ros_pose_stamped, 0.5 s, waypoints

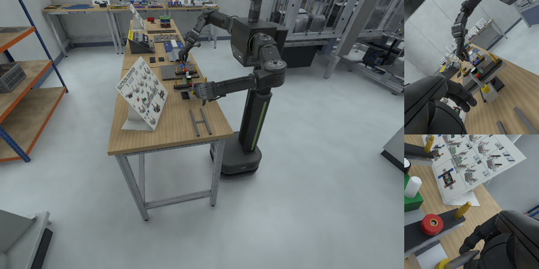R 444 -218 1033, 1 2 -100, 93 37 1, 0, tips 6 33 104, 20 46 105, 6 37 60, -8 34 54, -18 33 48. L 445 355 1070, -1 -34 -94, -1 94 -34, 52, tips 13 -7 105, 20 -71 106, 6 -72 105, -9 -34 55, -18 -33 50. Base. Camera 655 1177 1595, -19 -71 -67, -97 24 2
right_pose: {position: {x: 0.4444, y: -0.2179, z: 1.0334}, orientation: {x: -0.561, y: -0.828, z: -0.009, w: 0.002}}
right_gripper: {position: 0.0000}
right_thumb: {thumb_x: 0.0057, thumb_y: 0.0334, thumb_z: 0.1042}
right_index: {index_x: 0.0204, index_y: 0.0459, index_z: 0.1053}
right_middle: {middle_x: 0.0057, middle_y: 0.0369, middle_z: 0.0597}
right_ring: {ring_x: -0.0083, ring_y: 0.0335, ring_z: 0.0544}
right_little: {little_x: -0.0179, little_y: 0.0333, little_z: 0.0483}
left_pose: {position: {x: 0.4454, y: 0.3547, z: 1.0701}, orientation: {x: 0.002, y: -0.985, z: 0.173, w: 0.003}}
left_gripper: {position: 0.0519}
left_thumb: {thumb_x: 0.0126, thumb_y: -0.0070, thumb_z: 0.1047}
left_index: {index_x: 0.0197, index_y: -0.0714, index_z: 0.1056}
left_middle: {middle_x: 0.0058, middle_y: -0.0717, middle_z: 0.1054}
left_ring: {ring_x: -0.0088, ring_y: -0.0342, ring_z: 0.0555}
left_little: {little_x: -0.0176, little_y: -0.0330, little_z: 0.0498}
base: {forward: 0.0000, left: 0.0000, turn_left: 0.000}

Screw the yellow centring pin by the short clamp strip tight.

right_pose: {position: {x: 0.4441, y: -0.2179, z: 1.0336}, orientation: {x: -0.561, y: -0.828, z: -0.009, w: 0.002}}
right_gripper: {position: 0.0005}
right_thumb: {thumb_x: 0.0154, thumb_y: 0.0398, thumb_z: 0.1012}
right_index: {index_x: 0.0157, index_y: 0.0391, index_z: 0.1020}
right_middle: {middle_x: 0.0057, middle_y: 0.0369, middle_z: 0.0591}
right_ring: {ring_x: -0.0083, ring_y: 0.0336, ring_z: 0.0545}
right_little: {little_x: -0.0177, little_y: 0.0333, little_z: 0.0480}
left_pose: {position: {x: 0.4450, y: 0.3546, z: 1.0703}, orientation: {x: 0.002, y: -0.985, z: 0.173, w: 0.003}}
left_gripper: {position: 0.0521}
left_thumb: {thumb_x: 0.0127, thumb_y: -0.0066, thumb_z: 0.1047}
left_index: {index_x: 0.0197, index_y: -0.0716, index_z: 0.1056}
left_middle: {middle_x: 0.0058, middle_y: -0.0718, middle_z: 0.1054}
left_little: {little_x: -0.0174, little_y: -0.0330, little_z: 0.0498}
base: {forward: 0.0000, left: 0.0001, turn_left: 0.000}
